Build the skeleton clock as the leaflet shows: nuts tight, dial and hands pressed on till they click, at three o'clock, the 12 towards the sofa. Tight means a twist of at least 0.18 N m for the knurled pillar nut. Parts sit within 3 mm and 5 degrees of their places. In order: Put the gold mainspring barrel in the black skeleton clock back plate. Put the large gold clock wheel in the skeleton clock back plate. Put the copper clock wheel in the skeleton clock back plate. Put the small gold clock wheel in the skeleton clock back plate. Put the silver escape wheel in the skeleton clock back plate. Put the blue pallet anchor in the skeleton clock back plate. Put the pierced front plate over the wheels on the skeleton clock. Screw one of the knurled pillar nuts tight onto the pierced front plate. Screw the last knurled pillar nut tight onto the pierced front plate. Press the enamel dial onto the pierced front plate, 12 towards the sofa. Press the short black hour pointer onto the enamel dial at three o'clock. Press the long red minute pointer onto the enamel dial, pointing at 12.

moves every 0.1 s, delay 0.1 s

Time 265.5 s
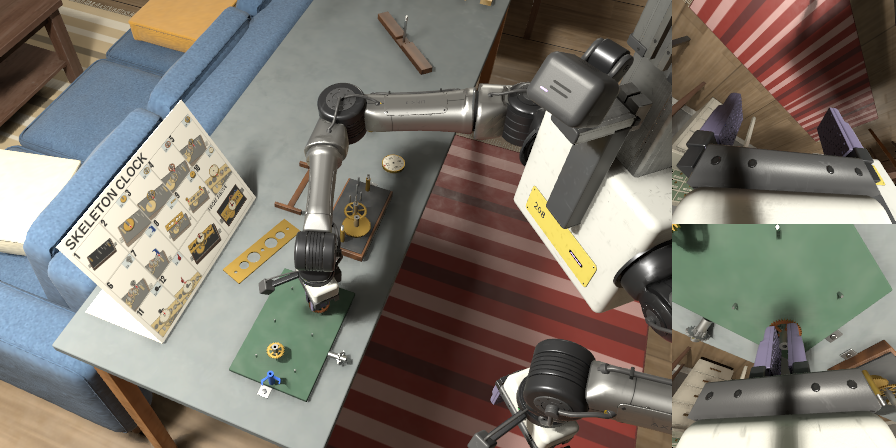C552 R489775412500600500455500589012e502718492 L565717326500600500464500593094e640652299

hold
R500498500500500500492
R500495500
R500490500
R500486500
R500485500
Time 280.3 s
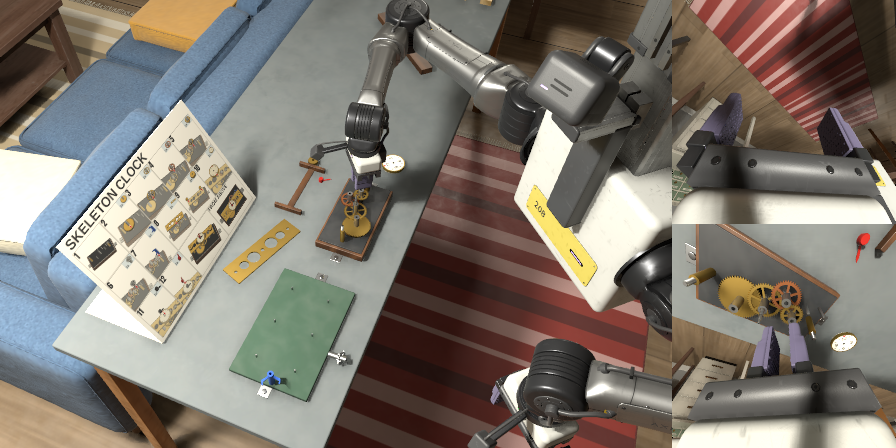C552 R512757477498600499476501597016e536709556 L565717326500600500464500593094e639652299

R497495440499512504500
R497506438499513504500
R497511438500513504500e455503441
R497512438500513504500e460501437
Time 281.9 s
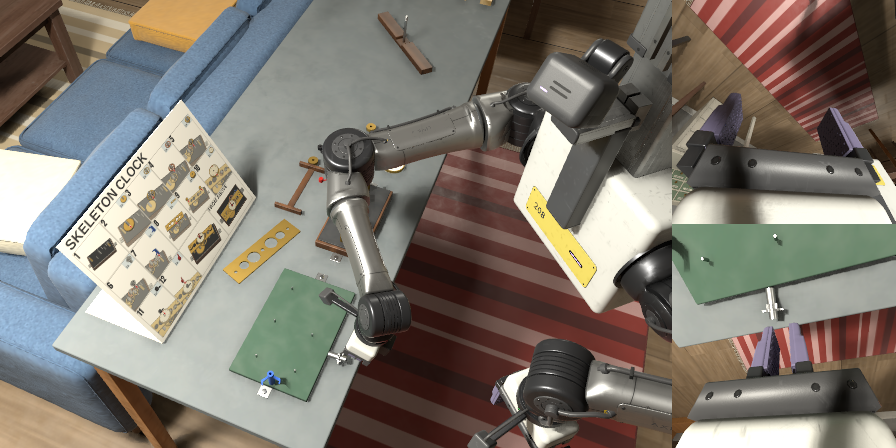C552 R508774382477597512544500590016e505720456 L565717326500600500464500593094e640652299

R498511497500501501500
hold
hold
hold
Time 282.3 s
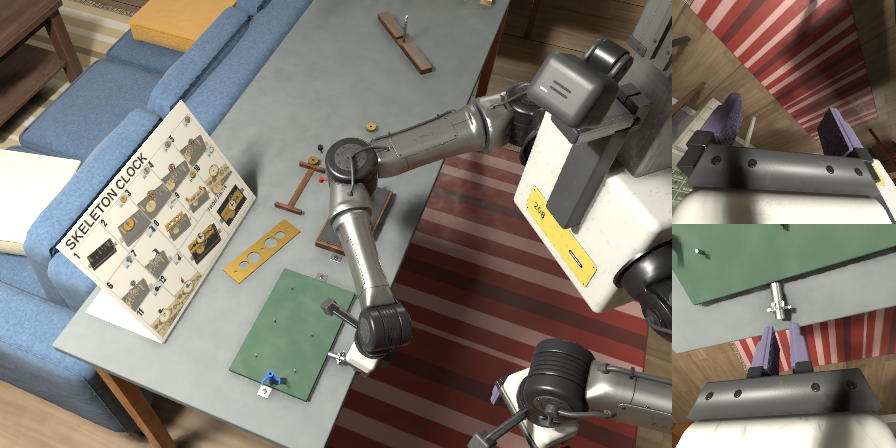C552 R508777381476596512545500589016e506721455 L565717326500600500464500593094e640652299

R497507500500498500510
R495513501500496500500
R495515502
R496513502
R498508501
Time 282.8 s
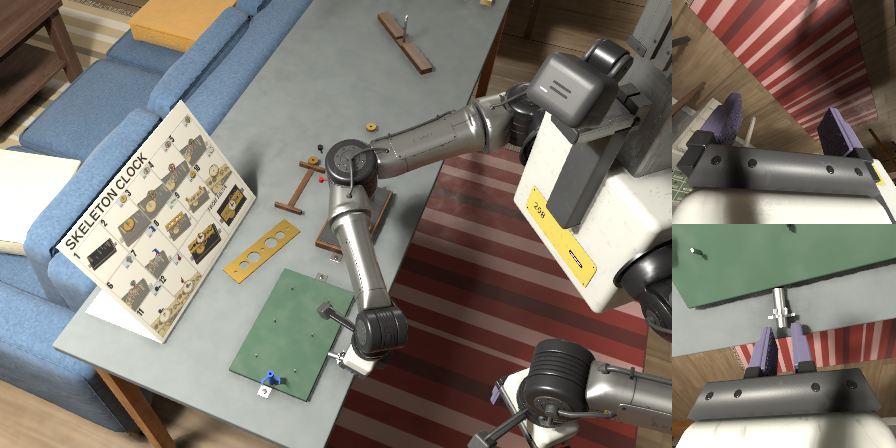C552 R506782381476596511542500591026e506724456 L565717326500600500464500593094e640652299

R499503500
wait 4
R500500500500500500482
hold
hold
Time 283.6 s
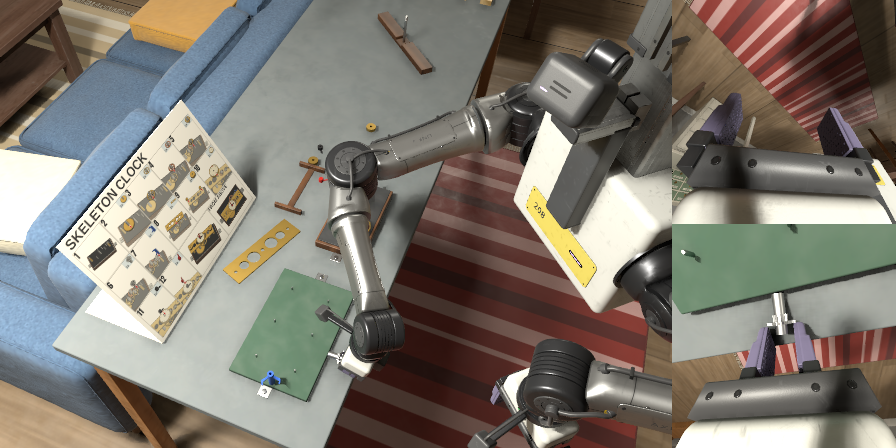C552 R506783381476596511542500591026e506724456 L565717326500600500464500593094e640652299

hold
hold
hold
R500498500
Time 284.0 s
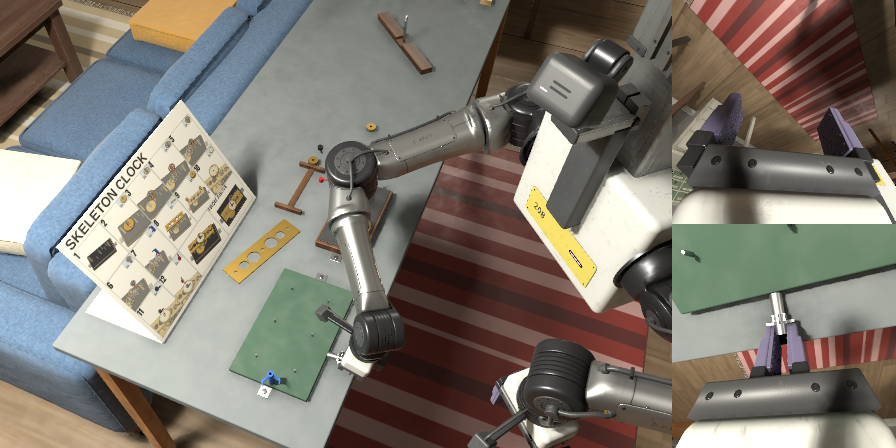C552 R506783381476596511542500591011e506724456 L565717326500600500464500593094e640652299

R500495500500500500496
R500490500
R500486500
R500485500
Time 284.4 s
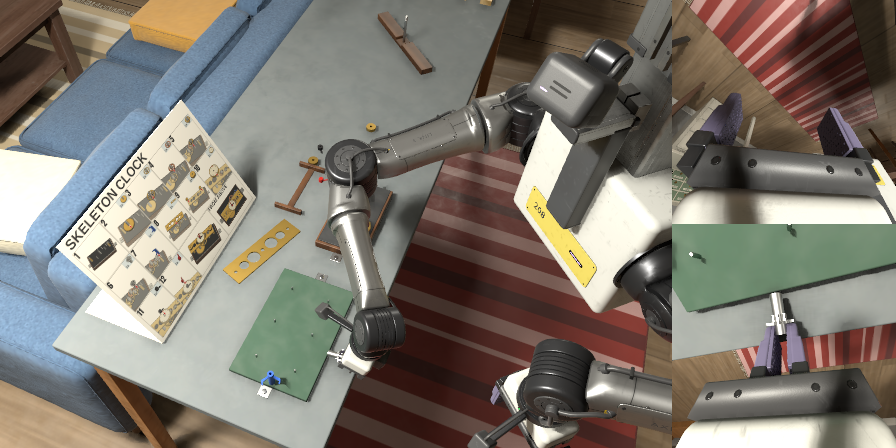C552 R506780381476596511542500591011e506722456 L565717326500600500464500593094e640652299

R500487500
R500491500
R500495500
hold
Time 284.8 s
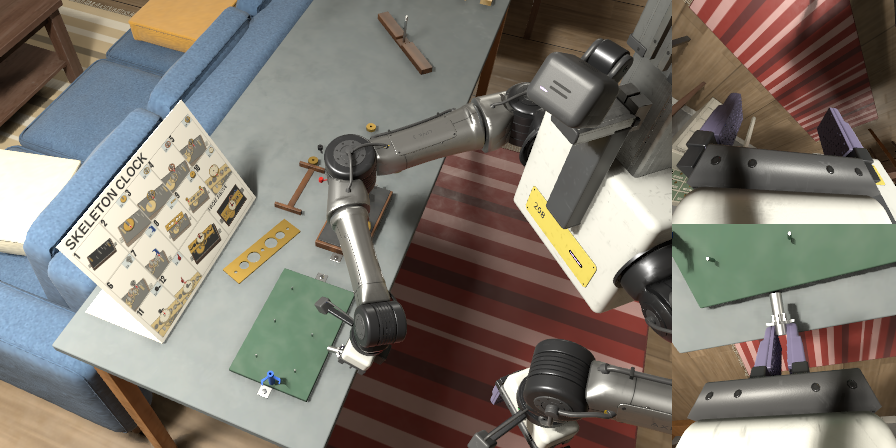C552 R506776381476596511542500591011e505720456 L565717326500600500464500593094e640652299

hold
hold
R502497508498496495500
R505493518495491488500
R506492529493487480500
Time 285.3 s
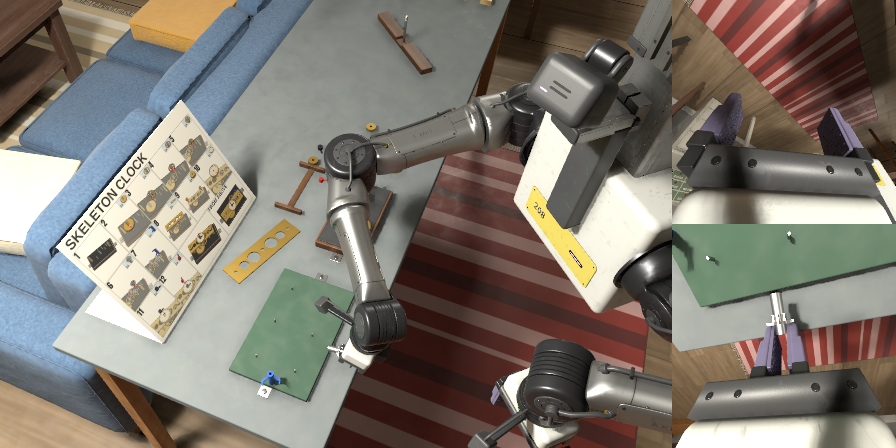C552 R506775383480598508538500592011e504720462 L565717325500600500464500593094e640652299

R509494536493484474500
R511495539494482471500
R511495541495481470500
R511495542497481470500
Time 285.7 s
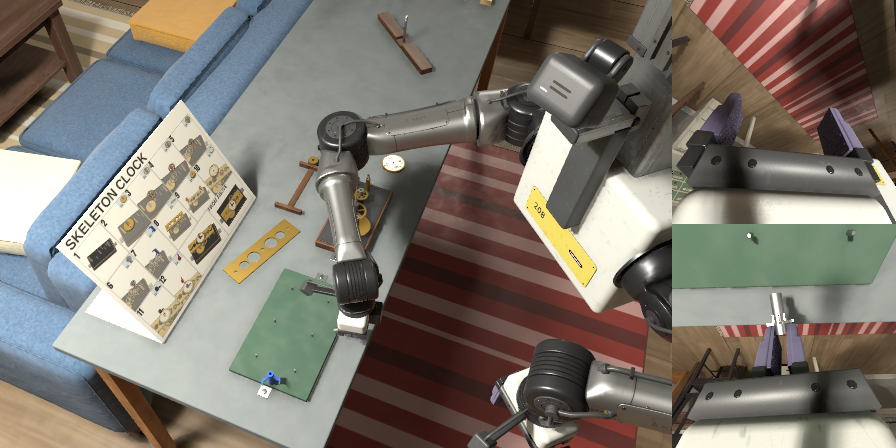C552 R510772398516599498515499599011e502725483 L565717326500600500464500593094e640652299

R510494543499481469500
R510494543501481469500
R510494543503481470500
R510495544506481470500e502502511
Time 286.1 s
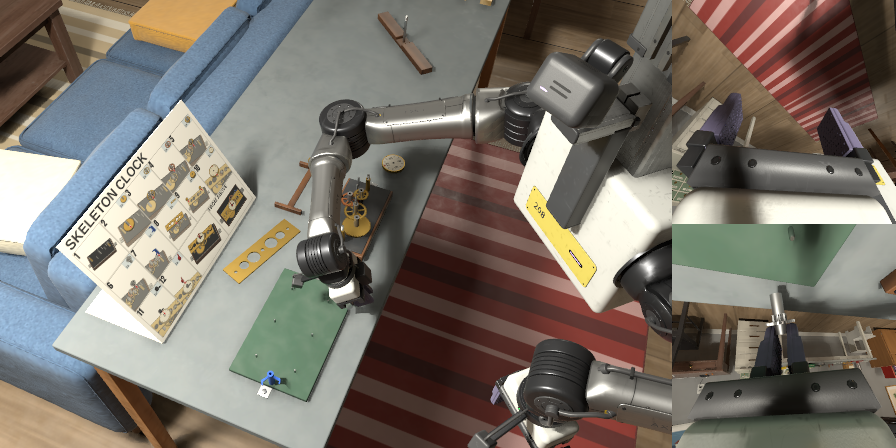C552 R514770416555583507488500599011e504730494 L565717326500600500464500593094e640652299

R509498543507481471500e500493507
R505502533506485478500e498490501
R503508522505490485500e498493497
R502510511504495492500e498494495
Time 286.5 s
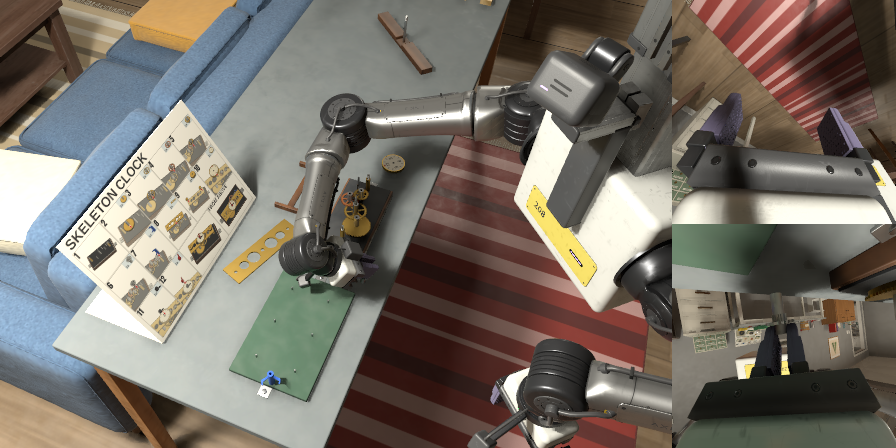C552 R517770431577558528465500594011e503728495 L565717326500600500464500593094e640652299

R501509504e499496497
R499507500e499497497
R499505500e499496498
Re499496498
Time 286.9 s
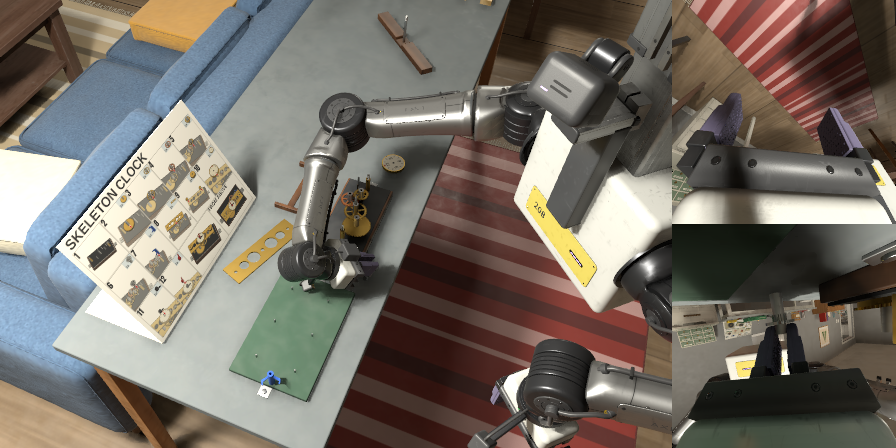C552 R517773433578553532463499593011e503726494 L565717326500600500464500593094e640652299

hold
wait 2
R500500500500500500515
R500500500500500500513
hold
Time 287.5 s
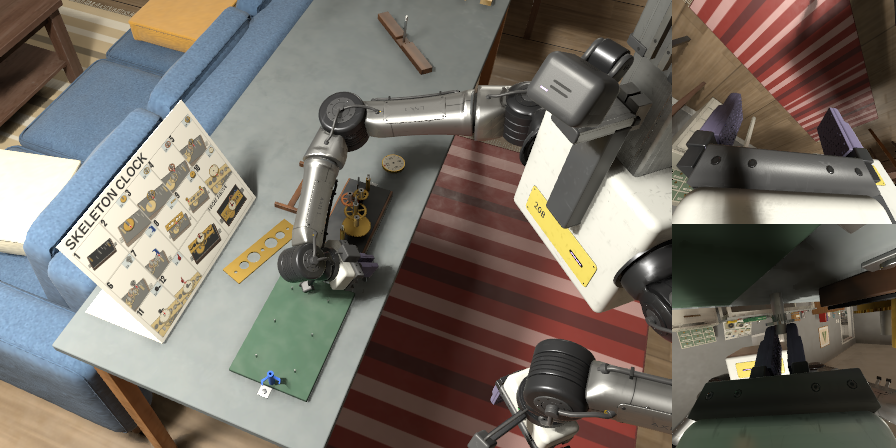C552 R517773433578553532463499593011e503725494 L565717326500600500464500593094e640652299

hold
hold
hold
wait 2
R495496498e498492495
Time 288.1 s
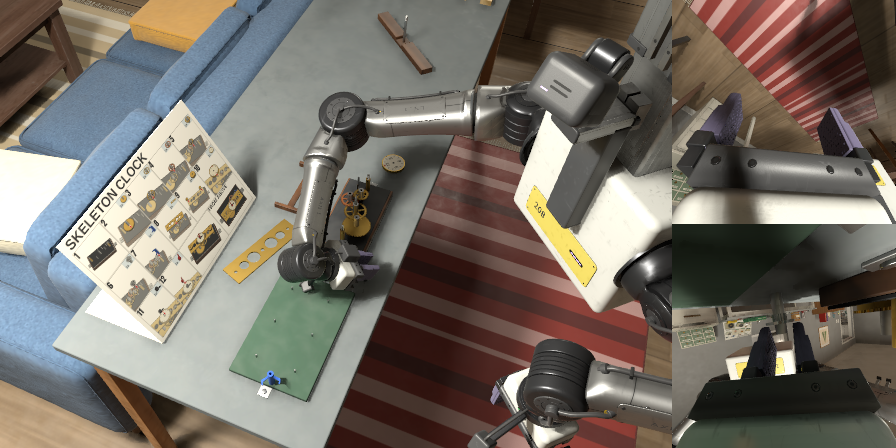C552 R517773433578553532463499593024e503725494 L565717326500600500464500593094e640652299

R491492496499499502500e497483494
R491493496495496510500e497479498
R495498498491492520500
R498501500487489527500
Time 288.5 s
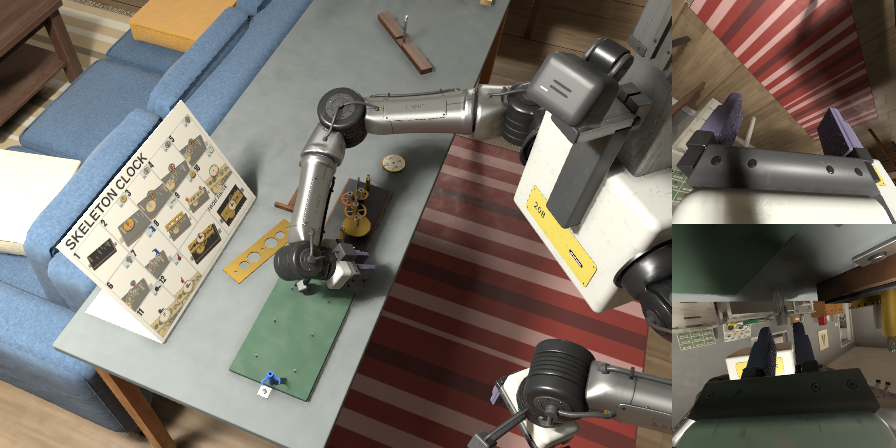C552 R514771432572562532459500591024e502718493 L564717326500600500464500593094e640652299

R497502499484488531500
R496501498481488532500
R496500497480487531500
R496499497478487530500
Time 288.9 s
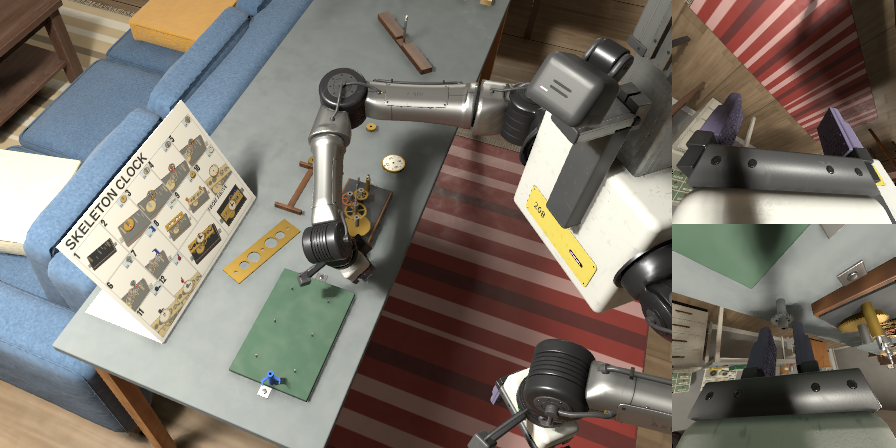C552 R513772431532592522444500583024e503711502 L565717326500600500464500593094e640652299

R496498496478488527500
R498499498486493517500
R499500499495497506500
hold
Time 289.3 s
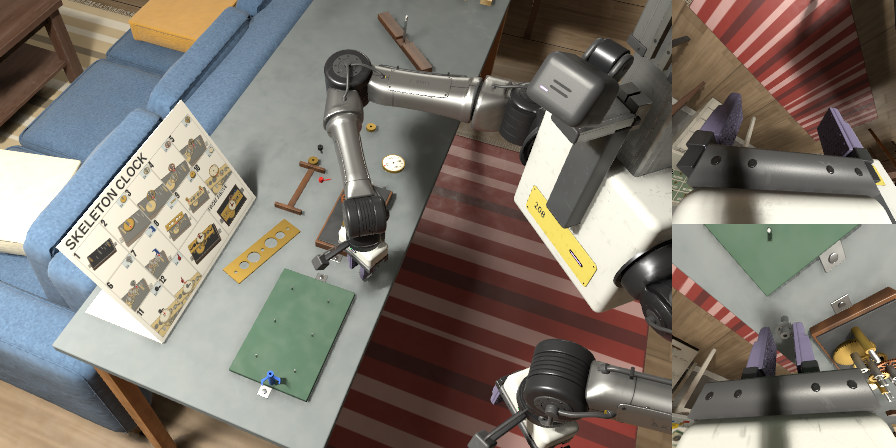C552 R512772430499600500433499574024e505711510 L565717326500600500464500593094e640652299

hold
hold
hold
hold
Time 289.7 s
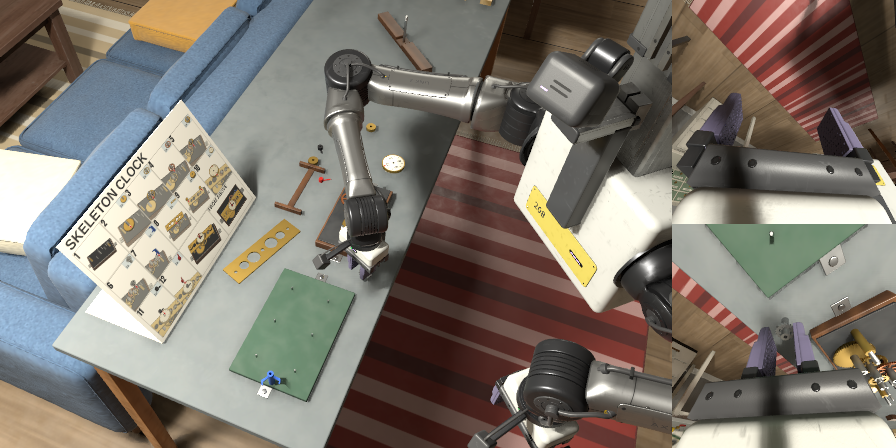C552 R512772430500600500433500574024e505711510 L565717326500600500464500593094e640652299

R500500501
hold
hold
hold
R500506500
